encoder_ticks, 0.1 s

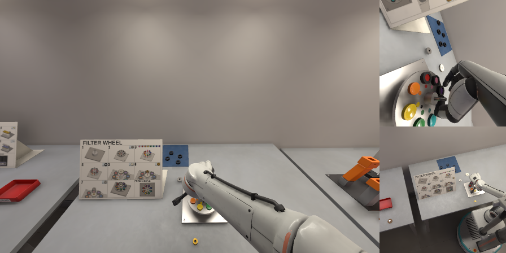R joints -26 -23 142 -65 44 27, 460 52 58, 12 -47 -88, 97 25 -1, 17, tips 24 40 154, 24 94 157, 9 62 103, -14 57 91, -31 56 80. Torso joints 384. Base. Camera 31 154 629, 88 -2 -47, -3 -100 0
1751,1784,3669,1308,2551,2355,17,24,40,154,24,94,157,9,62,103,-14,57,91,-31,56,80,384,0,0,2048

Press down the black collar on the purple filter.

1750,1784,3668,1308,2552,2354,17,24,40,154,24,94,157,9,62,105,-14,57,94,-31,56,82,384,0,0,2048
